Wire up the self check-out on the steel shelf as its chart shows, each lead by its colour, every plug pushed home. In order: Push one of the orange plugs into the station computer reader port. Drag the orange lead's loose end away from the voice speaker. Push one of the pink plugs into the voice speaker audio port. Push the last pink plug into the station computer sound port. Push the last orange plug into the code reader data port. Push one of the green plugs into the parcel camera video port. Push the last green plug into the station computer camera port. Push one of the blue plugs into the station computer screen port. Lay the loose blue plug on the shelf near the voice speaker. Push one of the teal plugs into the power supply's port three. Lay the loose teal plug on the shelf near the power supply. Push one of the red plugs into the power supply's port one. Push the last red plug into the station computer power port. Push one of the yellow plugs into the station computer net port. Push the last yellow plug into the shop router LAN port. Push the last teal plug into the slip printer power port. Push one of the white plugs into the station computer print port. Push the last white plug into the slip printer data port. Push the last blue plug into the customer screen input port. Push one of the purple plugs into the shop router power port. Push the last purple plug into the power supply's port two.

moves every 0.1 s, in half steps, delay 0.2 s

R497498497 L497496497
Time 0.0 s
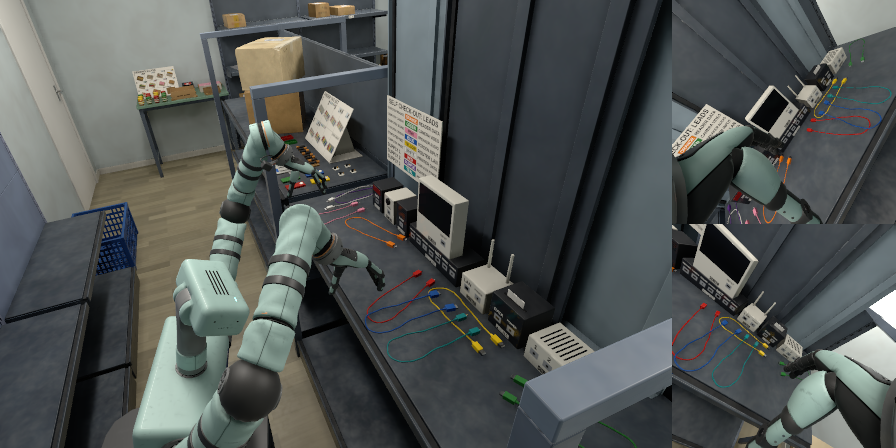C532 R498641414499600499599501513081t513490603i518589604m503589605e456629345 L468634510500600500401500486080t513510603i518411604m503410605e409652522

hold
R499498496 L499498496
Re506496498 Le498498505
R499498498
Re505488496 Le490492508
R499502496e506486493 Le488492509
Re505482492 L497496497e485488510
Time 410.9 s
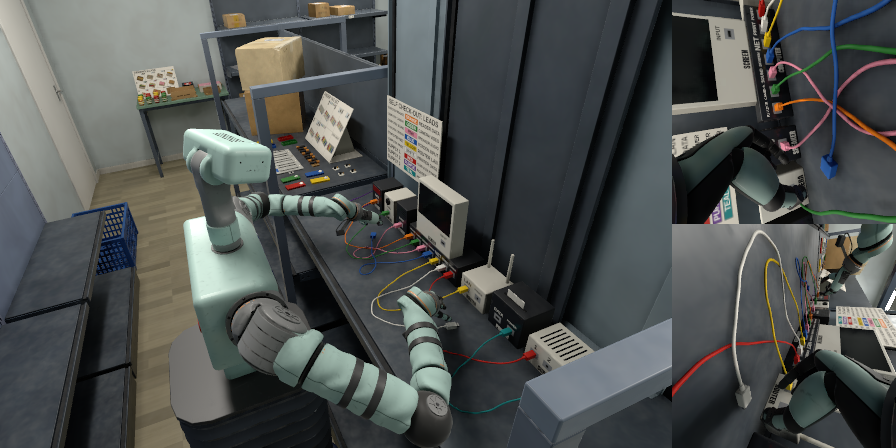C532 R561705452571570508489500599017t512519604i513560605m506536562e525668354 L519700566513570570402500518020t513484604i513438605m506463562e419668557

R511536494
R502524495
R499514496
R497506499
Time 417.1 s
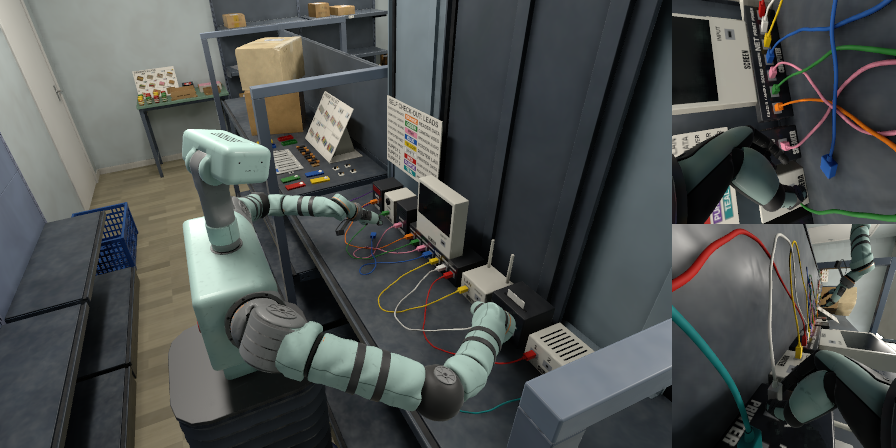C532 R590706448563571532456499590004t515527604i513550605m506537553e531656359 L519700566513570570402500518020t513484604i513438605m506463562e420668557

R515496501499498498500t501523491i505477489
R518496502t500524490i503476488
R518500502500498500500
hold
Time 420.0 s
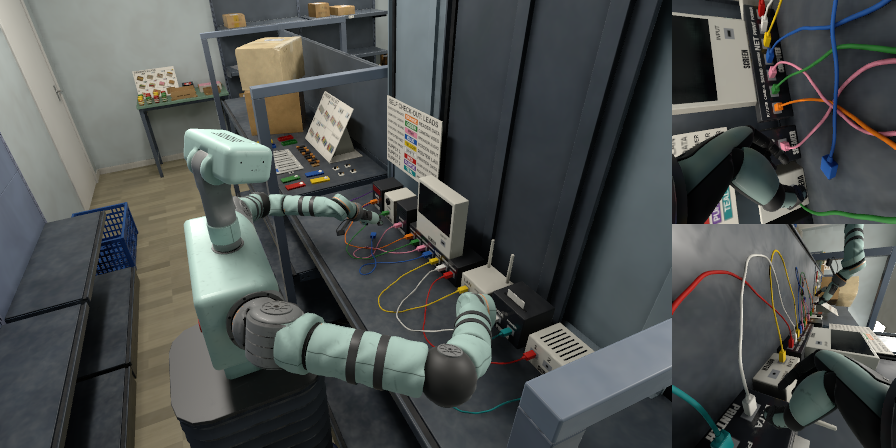C532 R582695444567570525464500593014t512520605i513558605m505536562e532635352 L519700566513571570402500518020t513484604i513438605m506463562e419668558

L499534509500506500500
L499544509500508500500
L500542506500506500500
L501534502500504500500
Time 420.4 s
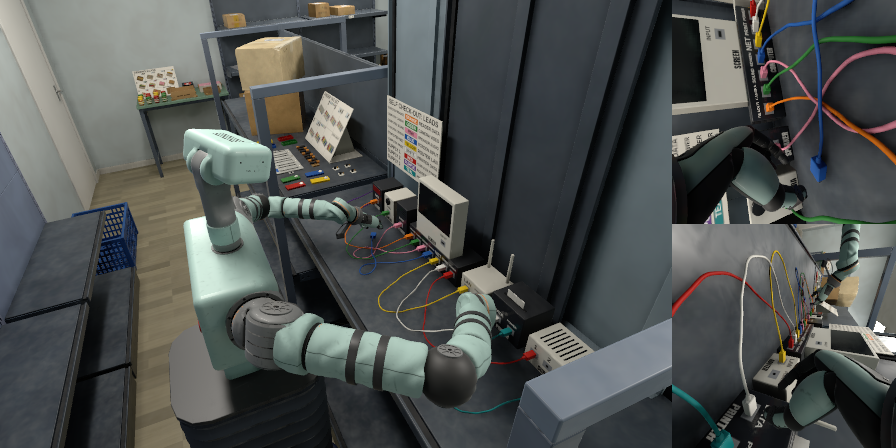C532 R582695444567570525464500593014t512520605i513558605m505536562e532636352 L519707568515571569402500522020t513484604i513438605m506463562e418670557

L500522500
L497512499
L497504497
hold
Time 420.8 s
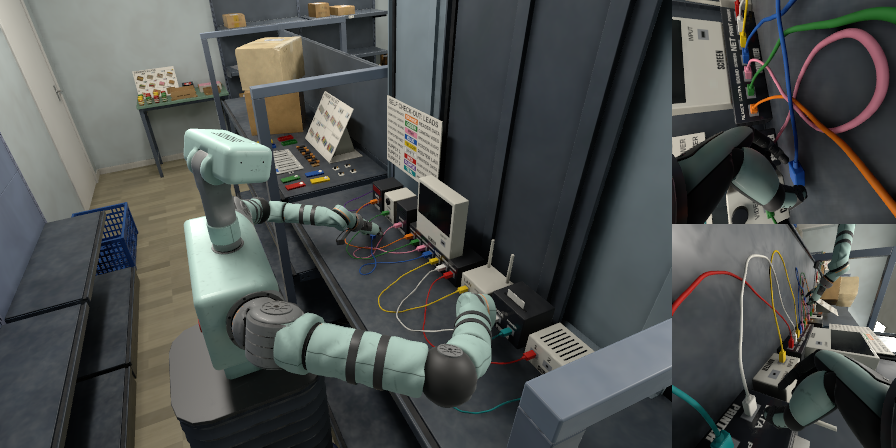C532 R582695444567570525464500593014t512520605i513558605m505536562e532636352 L519714569517571569403500524020t513484604i513438605m506463562e418672555

hold
Lt500495500i500504500
hold
hold
Lt500497500i500504500
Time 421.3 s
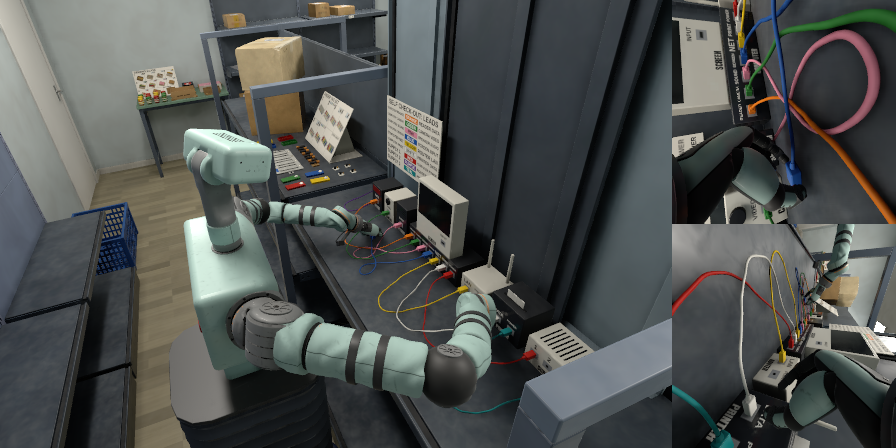C532 R582695444567570525464500593014t512520605i513558605m505536562e532636352 L519714569517571569403500523016t513481604i513441605m506463562e418673555

Lt500497500i500504500
hold
Lt500497500i500504500
Lt499497500i500504500
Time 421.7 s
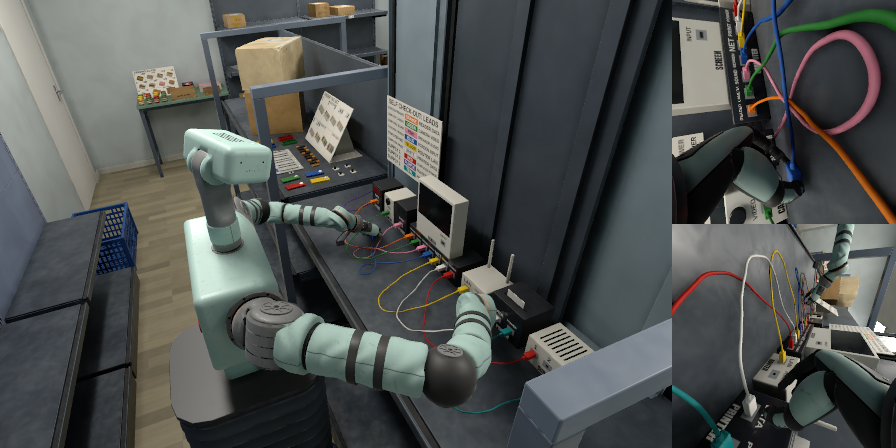C532 R582695444567570525464500593014t512520605i513558605m505536562e532636352 L519714568517571569403500523010t513477604i513445605m506463562e418673555

Lt499497500i500504500
Lt500497499
Lt501491497i501508497m500500498
Lt502485495i503514494m500500497
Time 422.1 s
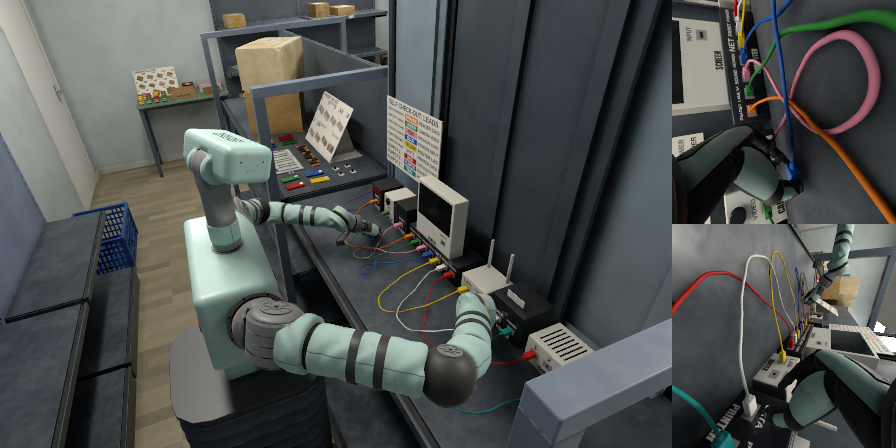C532 R582695444567570525464500593014t512520605i513558605m505536562e532636352 L519714568517571569403500523009t512476604i513447606m506463562e418673555

Li503514494
Lt502485496i503515495m500500497
hold
Lm500500497
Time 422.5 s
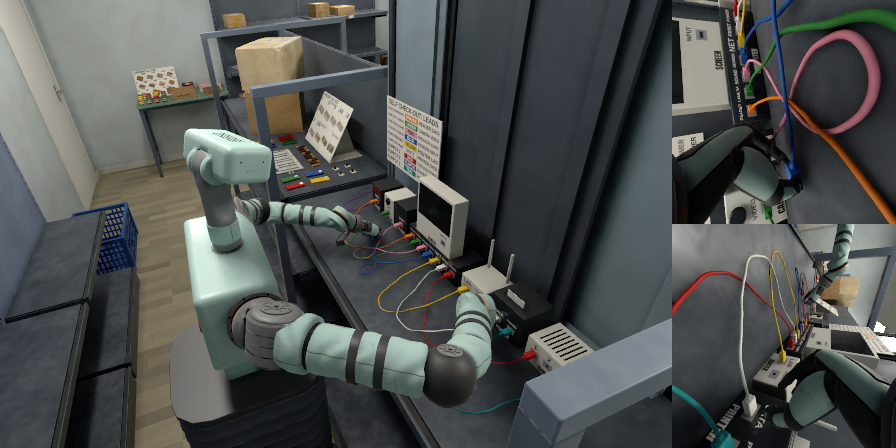C532 R582695444567570525464500593014t512520605i513558605m505536562e532636352 L519714569517571569403500523007t513475604i514448605m506463558e418673555

hold
hold
Lt502485495m500500498
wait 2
L497490499m500500498
L496480495500502500500
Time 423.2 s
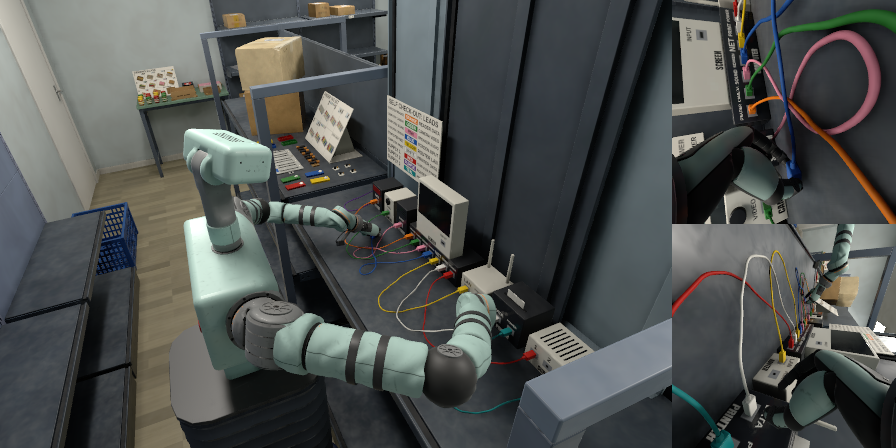C532 R582695444567570525464500593014t512520605i513558605m505536562e532636352 L519714568517571569403500523007t513475604i515448605m506463555e418673555

L494464483500506500500
L492448473500510500500
L497436458500518500500
L505430445500526500500
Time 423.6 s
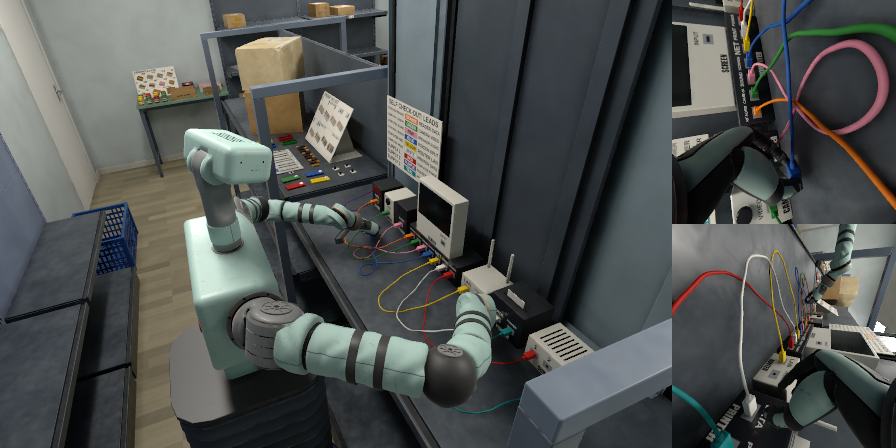C532 R582695444567570525464500593014t512520605i513558605m505536562e532636352 L519709566519571568404500526007t513475604i515448605m506463553e417669557

L514434435500530500500
L520440430500530500500t504485496i501515495
L525444426500528500500
L528448423500528500500
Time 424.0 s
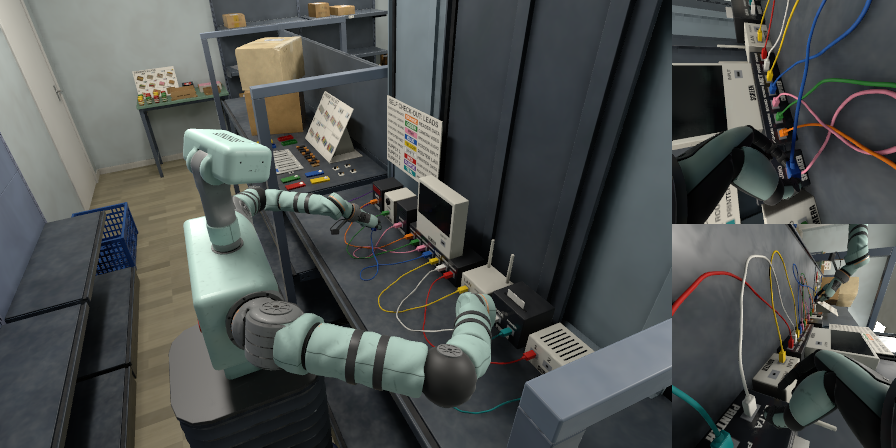C532 R582695444567570525464500593014t512520605i513558605m505536562e532636352 L521695554531570564410500544007t513475604i515448605m506463553e419661560

L534452421497528499500
L537458422497528499500t500485495
L538462421500528500500
L540464420500528500500
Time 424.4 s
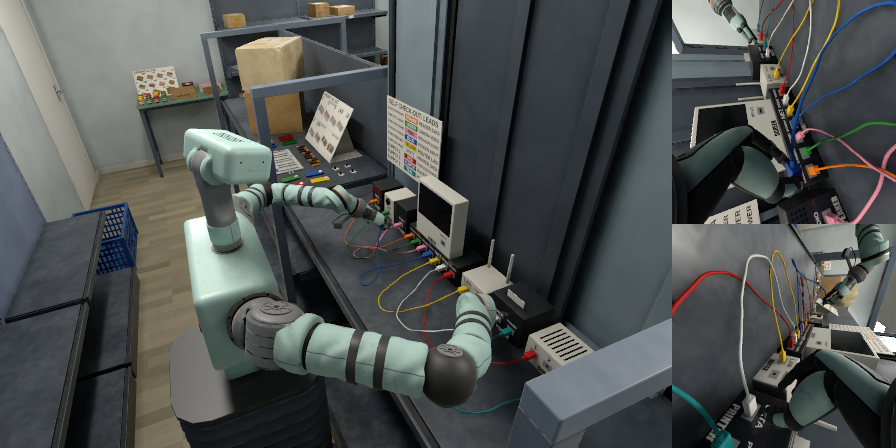C532 R582695444567570525464500593014t512520605i513558605m505536562e532636352 L528685537544571555422500562006t516474604i514447605m506463553e428658560

L545468421500528500500
L548472424500530500500
L553480431497534499500
L555490443497534499500
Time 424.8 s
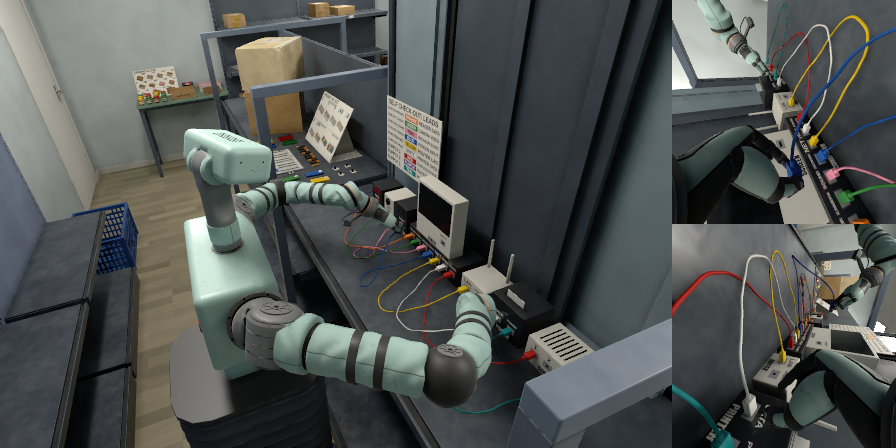C532 R582695444567570525464500593014t512520605i513558605m505536562e532635352 L539678520555570545437499577006t515474604i514447605m506463553e443657556

L553498459500532500500
L548506473499528498500
L534508487499520498500
L520506497499510498500
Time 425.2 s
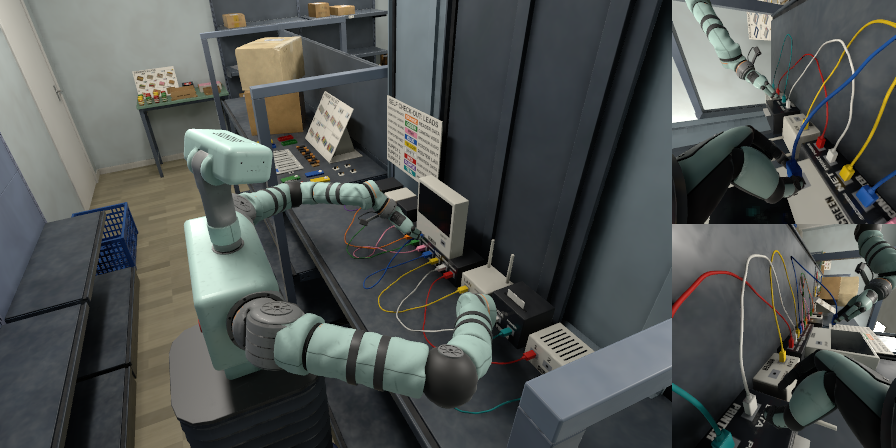C532 R582695444567570525464500593014t512520605i513558605m505536562e532635352 L553677508565571529459500591006t515474604i514447605m506463553e454656551

L506502500
hold
L497498499500500500500
hold
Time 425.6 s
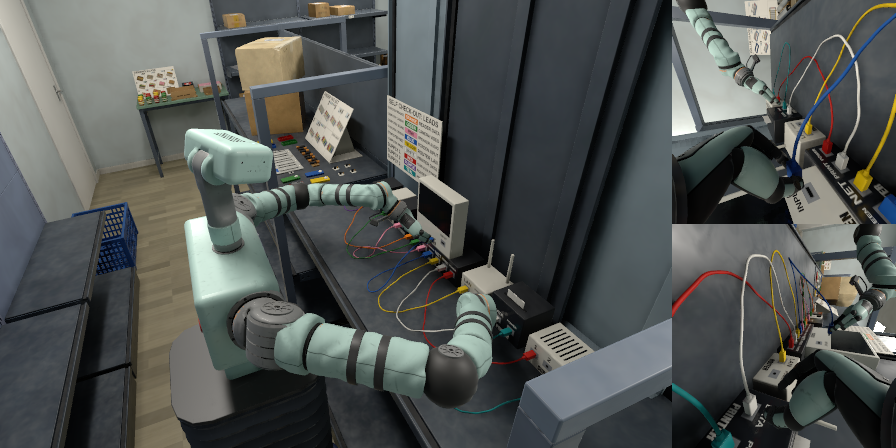C532 R582695444567570525464500593014t512520605i513558605m505536562e532635352 L556679507566570526464500593006t515474604i514447605m506463553e456657550

L498500501t499486495i502515494
L503510503503502497500
L508522505505504492500
L514530508507504491500
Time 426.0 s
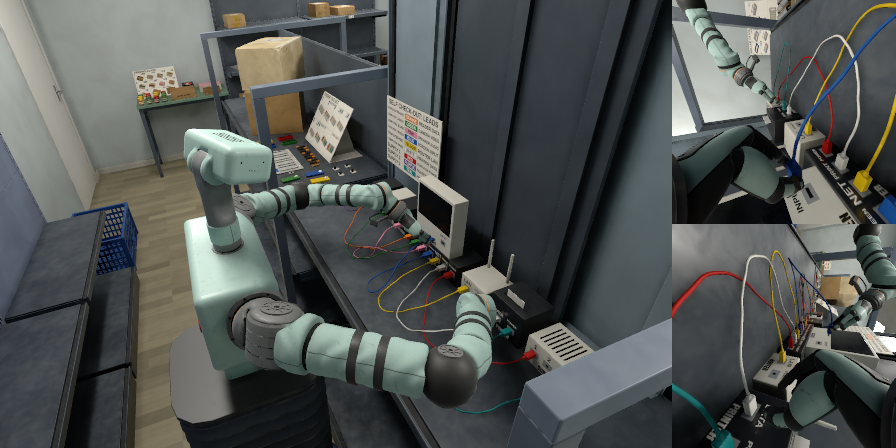C532 R582695444567570525464500593014t512520605i513558605m505536562e532635352 L556679507566570526464500593007t514475604i513448605m506463553e456658550

L518532508507502491500
L517518504504502494500
L510504505
L505498502
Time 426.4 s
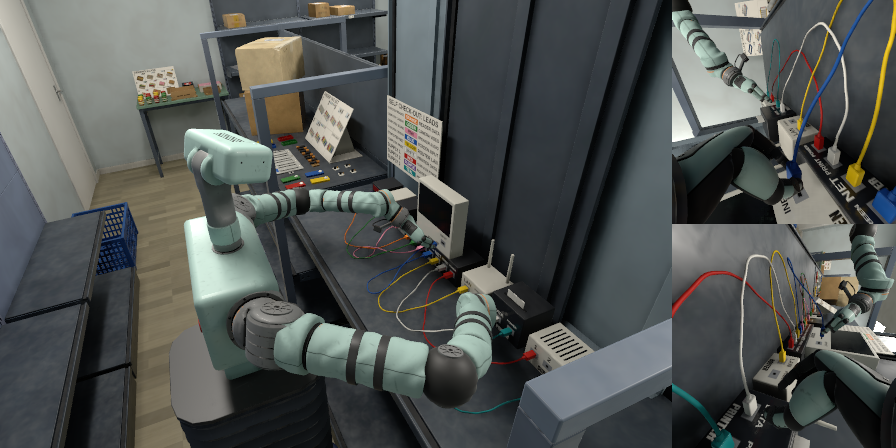C532 R582695444567570525464500593014t512520605i513558605m505536562e532635352 L560686509572564527467498594007t513475604i513448605m506463553e457662548

hold
hold
hold
hold
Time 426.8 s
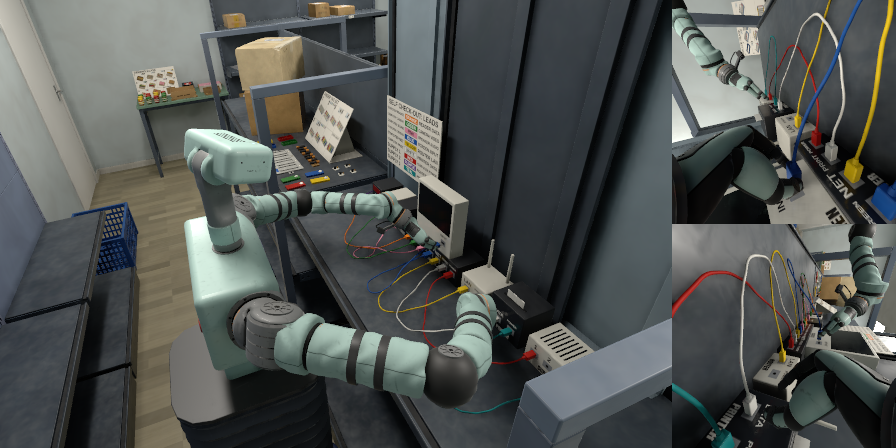C532 R582695444567570525464500593014t512520605i513558605m505536562e532635352 L561686510572564527467498594007t513475604i513448605m506463553e458662547

hold
L496498501
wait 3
L500496500
L503496501
L507498502
